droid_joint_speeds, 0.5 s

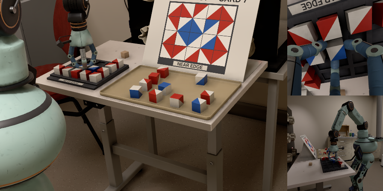R joints -22 51 93 -3 30 -20, 465 213 761, -2 2 -100, 71 70 0, 35, tips 0 -25 147, 22 13 146, -22 12 146. Torso joints 281. Base. Camera -538 -780 1312, 72 52 -45, 55 -83 -9

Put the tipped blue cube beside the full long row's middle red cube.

[0.00, 0.01, -0.01, 0.00, 0.01, 0.00, 0.72, 0.000, -0.017, 0.005, 0.017, 0.011, 0.005, -0.017, 0.012, 0.005, 0.000, 0.000, 0.000, 0.000]
